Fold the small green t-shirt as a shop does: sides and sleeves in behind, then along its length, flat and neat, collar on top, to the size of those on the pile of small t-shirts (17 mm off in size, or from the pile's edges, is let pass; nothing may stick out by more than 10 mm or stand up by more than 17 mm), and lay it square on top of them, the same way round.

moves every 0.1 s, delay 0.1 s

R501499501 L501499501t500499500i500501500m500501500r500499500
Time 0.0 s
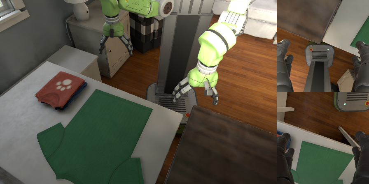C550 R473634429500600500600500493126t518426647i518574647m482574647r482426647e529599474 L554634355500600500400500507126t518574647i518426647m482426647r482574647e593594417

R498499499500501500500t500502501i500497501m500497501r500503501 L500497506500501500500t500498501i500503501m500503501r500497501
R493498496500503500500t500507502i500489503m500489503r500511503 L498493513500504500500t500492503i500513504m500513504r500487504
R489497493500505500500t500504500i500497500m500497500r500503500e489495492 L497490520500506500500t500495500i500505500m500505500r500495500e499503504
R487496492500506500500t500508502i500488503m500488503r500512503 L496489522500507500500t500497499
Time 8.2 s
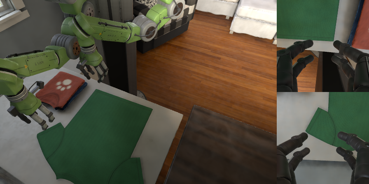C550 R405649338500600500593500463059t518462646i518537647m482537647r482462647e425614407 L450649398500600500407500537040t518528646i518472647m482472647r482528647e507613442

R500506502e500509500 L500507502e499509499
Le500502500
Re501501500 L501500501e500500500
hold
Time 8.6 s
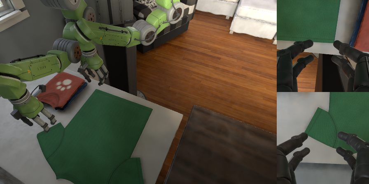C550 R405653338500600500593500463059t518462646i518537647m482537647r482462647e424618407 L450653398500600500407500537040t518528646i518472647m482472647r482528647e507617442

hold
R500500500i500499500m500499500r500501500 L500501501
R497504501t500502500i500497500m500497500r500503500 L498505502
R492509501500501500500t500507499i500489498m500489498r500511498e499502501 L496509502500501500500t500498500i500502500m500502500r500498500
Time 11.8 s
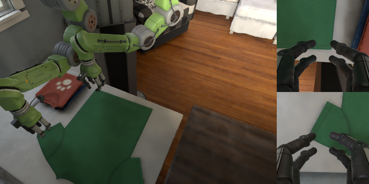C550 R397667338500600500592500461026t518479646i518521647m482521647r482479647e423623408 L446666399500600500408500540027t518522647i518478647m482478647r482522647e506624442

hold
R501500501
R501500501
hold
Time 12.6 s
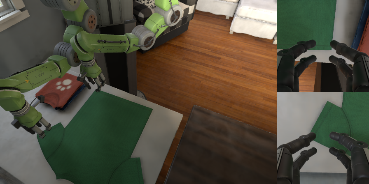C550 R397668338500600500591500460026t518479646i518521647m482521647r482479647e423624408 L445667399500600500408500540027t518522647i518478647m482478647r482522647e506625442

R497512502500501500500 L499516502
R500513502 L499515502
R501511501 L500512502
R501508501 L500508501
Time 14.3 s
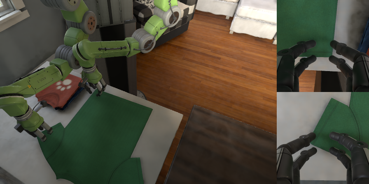C550 R395676338500600500591500458026t518479646i518521647m482521647r482479647e423628409 L445676399500600500409500541027t518522647i518478647m482478647r482522647e506629443

R500501501 L501503501
R501501501 L500503501
R501501501 L500502501
R501502500
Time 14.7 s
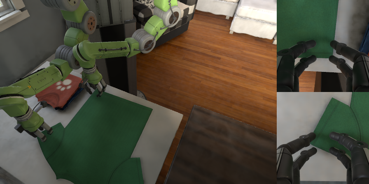C550 R395677338500600500591500458026t518479646i518521647m482521647r482479647e423628409 L445677399500600500409500541027t518522647i518478647m482478647r482522647e507630443

R500502500 L501500501
R500502501 L501501501
R501502502 L501502501
R501503501
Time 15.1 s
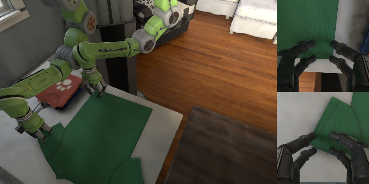C550 R395678338500600500591500458026t518479646i518521647m482521647r482479647e423629409 L445678399500600500409500541027t518522647i518478647m482478647r482522647e507630443

R501503501 L500500501
R500502501 L500501501
R500502501
R500502501 L501501501
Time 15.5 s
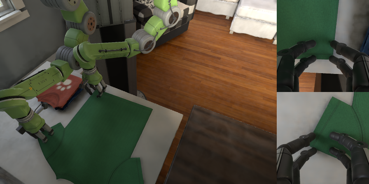C550 R395679338500600500591500458026t518479646i518521647m482521647r482479647e423629409 L445678399500600500409500541027t518522647i518478647m482478647r482522647e507630443

R501502501 L501501501
R501502501t500499500 L500502501
L500502500
L500503500
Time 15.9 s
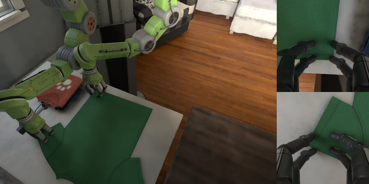C550 R395680338500600500591500458026t518479646i518521647m482521647r482479647e423630409 L445679399500600500409500541027t518522647i518478647m482478647r482522647e507631443

R500502501t500499501i500501500m500501500 L501503500
L501503501
hold
hold
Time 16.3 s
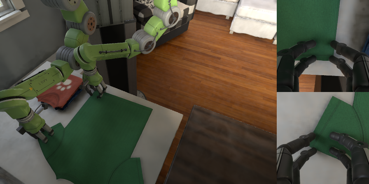C550 R395680338500600500591500458026t518479647i518521646m482521646r482478647e423630409 L445680399500600500409500541027t518522647i518479646m482479646r482522646e507631443

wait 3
Rt500498501i500501501 Lm500499501
Li500499501
Rm500501501
Lr500500501
R501502501t500502500i500498500m500498500r500502500 Lt500497499i500503499m500503499r500497499
R502502500t500506498i500492498m500492498r500508498 L502502500t500492498i500511497m500511497r500489497
R503502500t500512496i500483494m500484494r500517494 Lt500484494i500521492m500521492r500479492
R503502500t500518492i500475489m500475489r500525489 L503502500t500478490i500530485m500530485r500470485
R503501500t500520491i500472486m500473486r500528486 L503501500t500480491i500527486m500527486r500473486
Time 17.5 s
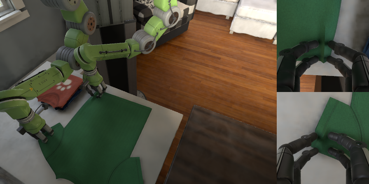C550 R396680338500600500591500458014t518485645i518515645m482515645r482485645e423630409 L445680399500600500409500541011t518514645i518487644m482488644r482512644e507631443

R503500500t500513494i500482491m500481491r500519491 L503500500t500487495i500518492m500520491r500480491
R503500500t500514494i500481491m500480491r500520490 L503501500t500485493i500521489m500523488r500477488
R503501500 L503502500t500484492m500523488r500477488
Rt500517492i500477488m500477487r500523487 L503502500t500482491i500524487m500525486r500475486
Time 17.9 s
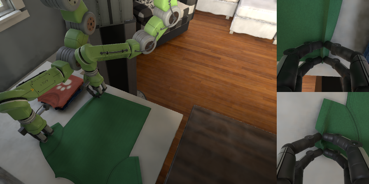C550 R397681338500600500591501458000t518491643i518507642m482508642r482493643e424630409 L446681399500600500409500541000t518509643i518493642m482492643r482508643e508632443

R503502500t500518491i500476487m500476486r500525486 L503502499r500474486
R503503499i500476486m500475486 L504503499
R503503499r500526486 Li500525486m500526486
R503503500 L503503500t500481490m500526485
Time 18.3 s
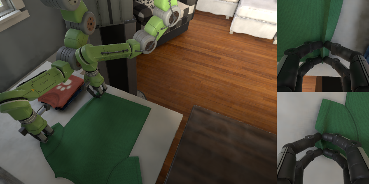C550 R397680337499600500591501458000t518491644i518506643m482508643r482492643e424630408 L446681398499600500409500541000t518509644i518493643m482492643r482508643e508632443

Rt500519491r500526485
Ri500475486 Lr500473484
Rm500474485
Rt500519490i500475485r500526484
R502502501i500474485
Rr500527484
R501503501
hold
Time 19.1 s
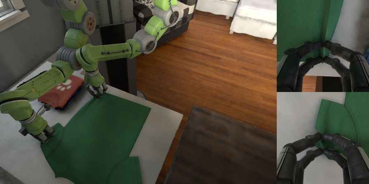C550 R398680337499600500591501458000t518491644i518507643m482508643r482493644e424630408 L447681398499600500409500541000t518509644i518493643m482493643r482508643e508632443

hold
R501499501m500473484 L502501500
R502496500500500501500 L502500500501501500500
R502492500t500520489 L502499500501501501500i500525485
R503488500500500502500 L502497501501500502500
R504486500501500503500 L502495501501500503500
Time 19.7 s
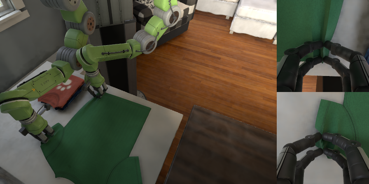C550 R398679337499600500591501458000t518491644i518506643m482508643r482493644e424630408 L447680398499600501409499542000t518509644i518493643m482492643r482508644e508632443

R505485499502500503500 L502494500501500503500
R506484498502500503500 L503495500501500503500m500526485
R508484497501500503500 L503495500502500503500
R510484496501500504500 L503494500502500503500
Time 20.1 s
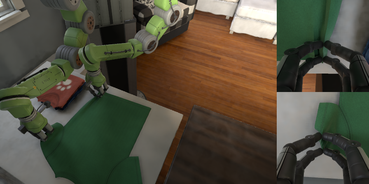C550 R400673336494600502591506458000t518491644i518506643m482508643r482493644e424627407 L448678398495600502409494542000t518509644i518493643m482492643r482508644e510631444

R512483496502500504500 L504493499502500504500
R515483495502500504500 L505494499502500504500
R518484493502500504500 L506495499502500504500
R520485492502500504500 L507495498501500504500
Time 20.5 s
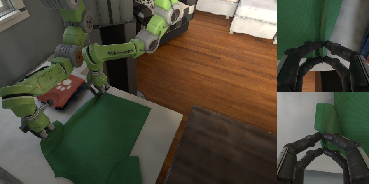C550 R404666334489599505590512459000t518491644i518506643m482508643r482493644e425623405 L449676397490599506410488541000t518509644i518493643m482492643r482508644e512631444

R522486491502500504500 L507495498502500505500
R524488491502500504500 L507495497502500505500
R526490490502500504500 L508496498502500505500
R527493489502500505500 L508497498502500504500
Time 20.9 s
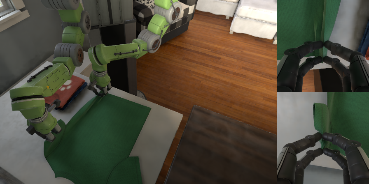C550 R413661330483598507589519459000t518491644i518506643m482508643r482493644e428618400 L451674396483598508411481541000t518509644i518493643m482493643r482508644e514632445

R528494488502499505500 L509498497502500504500
R528497488502500504500 L509499497502500505500
R528500489502500504500e511489484 L509499498502500505500
R527503489502500504500e512487485 L508500498502500505500e503498502
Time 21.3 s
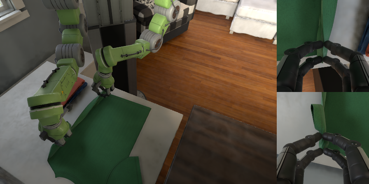C550 R424659325476596511588527460000t518491644i518506643m482508643r482493644e432614393 L455673395476596511412474540000t518509644i518493643m482493643r482508644e516632446

R526505490501500504500e513490484 L508501497502499505500e504503502
R524508490501500504500e513497484 L508503497502499504500e503505502
R523510491501500504500 L507502498502500504500e503502501
R521511492502500504500 L506502498502500504500
